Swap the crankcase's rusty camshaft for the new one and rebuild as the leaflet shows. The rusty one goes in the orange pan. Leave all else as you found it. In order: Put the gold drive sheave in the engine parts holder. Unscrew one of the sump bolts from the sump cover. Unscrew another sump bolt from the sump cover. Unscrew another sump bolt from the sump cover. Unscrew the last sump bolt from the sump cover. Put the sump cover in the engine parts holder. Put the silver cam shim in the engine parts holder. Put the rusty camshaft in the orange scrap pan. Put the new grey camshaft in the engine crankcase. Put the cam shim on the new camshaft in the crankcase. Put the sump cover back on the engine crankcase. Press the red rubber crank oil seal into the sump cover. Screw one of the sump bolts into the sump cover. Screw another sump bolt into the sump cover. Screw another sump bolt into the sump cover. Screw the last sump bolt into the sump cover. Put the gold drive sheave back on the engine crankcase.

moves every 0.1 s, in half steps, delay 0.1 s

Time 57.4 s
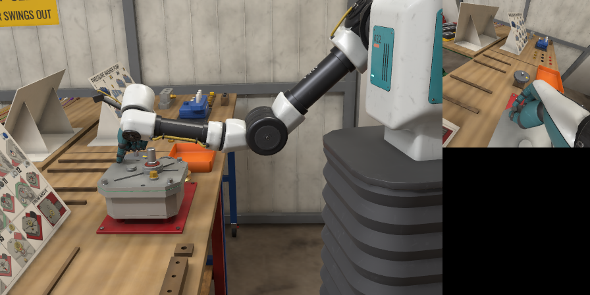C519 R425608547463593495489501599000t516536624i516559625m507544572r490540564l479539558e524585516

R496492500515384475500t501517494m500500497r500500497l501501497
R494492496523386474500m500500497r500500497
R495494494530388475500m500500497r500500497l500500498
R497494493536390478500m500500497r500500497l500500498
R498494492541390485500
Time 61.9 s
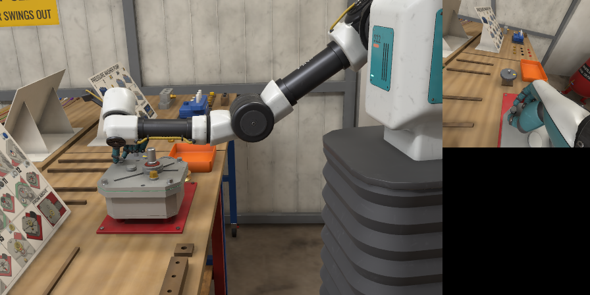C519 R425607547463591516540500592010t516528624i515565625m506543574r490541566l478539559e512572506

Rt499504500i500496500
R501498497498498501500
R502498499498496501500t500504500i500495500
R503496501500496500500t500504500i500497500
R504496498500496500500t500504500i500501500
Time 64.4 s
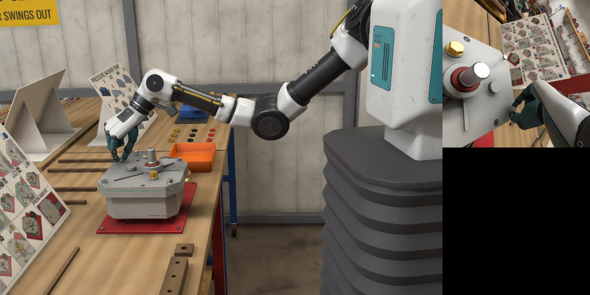C519 R424608547474594524432500426001t516536624i516558625m507545563r490542556l478541551e526581537

R505496502503426507500
R504496500500450504500
hold
R504496498500492500500
hold
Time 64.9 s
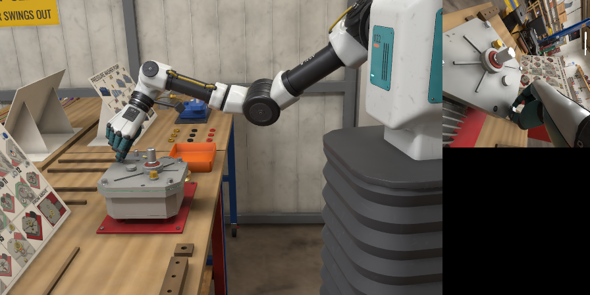C519 R425607547461591510473499404001t516535624i516558625m507545563r490542556l478541551e522573544

hold
R503496496500500500500t500514495i502488496r500501499
Rt500506498i501495498
R503496496500508500500t500499500i500501500r500499500
R501496497500522500500t500497500i500503500r500499500
R500496496498548496500t500496500i499504500
R499496494497574493500t500495500i499505500m500498503r500499502l500499503
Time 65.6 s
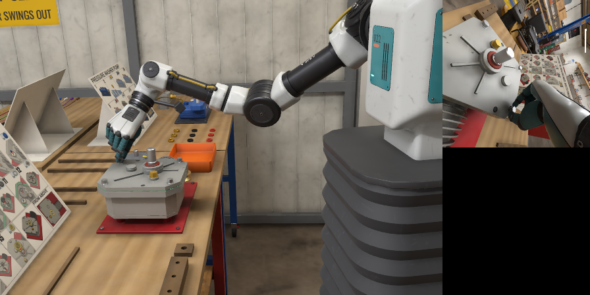C519 R425607547462592512468499405004t516533624i516560625m507545563r490542556l478541551e523574543

R498496492491594486500t499496500m500498505r500499506
R496496495483606484500m500499507r500499505l501498504
R495494498474612483500l501499504
R495494503469614486500r500500502l501499504
R498494505463614491500m499500502r500500502l500500504
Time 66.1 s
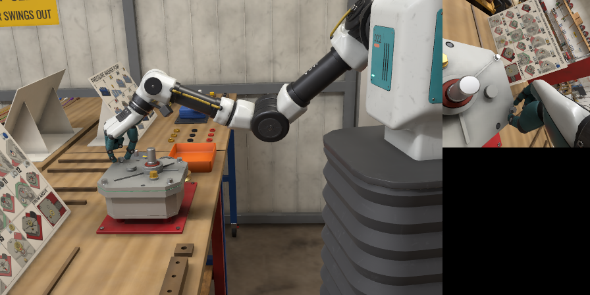C519 R424608547488597522411499454010t515528624i515565625m507543570r490540561l478539556e525582534

R501496506459614497500m499500502r500500502l500500502
R503496505456612505500m500500502r500500502l500500501
R505496506458610513500m500500502r500500502
R508496503464610522500r500500502
R509498500470612525500m500501502
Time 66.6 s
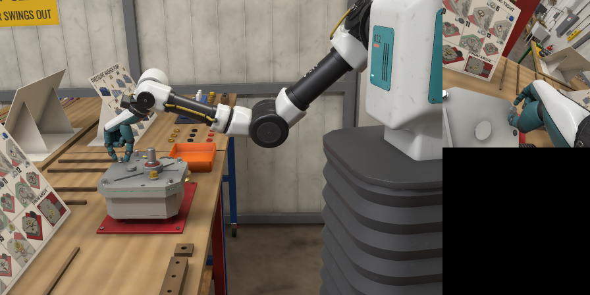C519 R424607547495599491411500545011t515528624i515565625m506543573r490540565l478539559e524583527

R511500495478612528500
R510498493486614527500
R507500492492614521500
R502498490498612514500
R500496491502598508500
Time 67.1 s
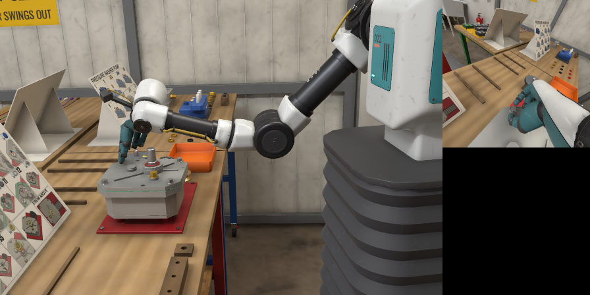C519 R425608547463593494484501599011t515528624i515565625m507544574r490540566l478539559e524585515

R500494491501580502500
R502494495502550499500
hold
hold
hold
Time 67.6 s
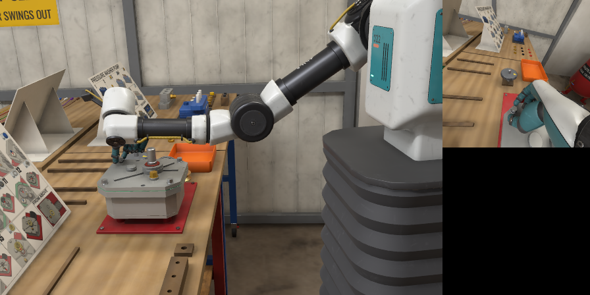C519 R424608547463592516540500592011t515528624i515565625m507544574r490540566l478539559e512572506

hold
R503496496500498500500t500504500i501496500
R503496496500496500500
Rt500504500i500496500
R502498499498496501500t500504500i500496500
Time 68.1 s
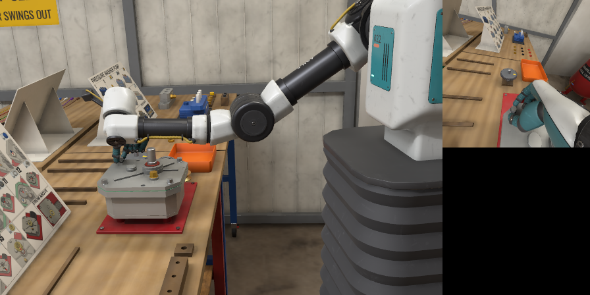C519 R425607547463592515539500592007t515531624i516562625m507544574r490540566l478539559e512572506

Ri499500500
R504496498500496500500t500504500i500501500
R504496498501492502500t500504500
R504496498501484502500t499500500i500499500
R504496503500464500500t500505498i501492498m500500499r500500499
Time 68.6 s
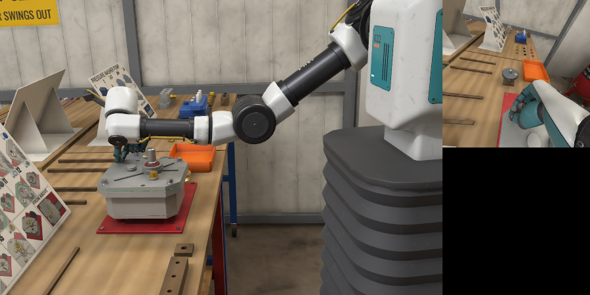C519 R425608547462592514535501594002t516536624i515562626m506544575r490540566l478539559e513574507

R504496505501438497500t501511496i502486496m500500497r500500497l501500498
R503496505501410493500t501516494i503482493
R501494506502392486500i503484494m500500497r500500497l501501497
R495494504508382479500i503484494m500500497r500500497
R495492503515382475500t501516494m500500497l501500498
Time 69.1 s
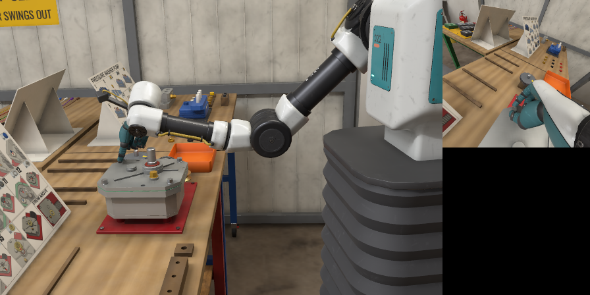C519 R425608547468594490470500595000t515537624i516559625m507544571r490540562l479540556e525586519

R495492498523384474500m500500497r500500497l500500498
R493494494530388475500
R496494491536390478500t502516494m500500497r500501497l500500498
R498494490541390485500
R502494490544388495500m500500497r500501498l500501498
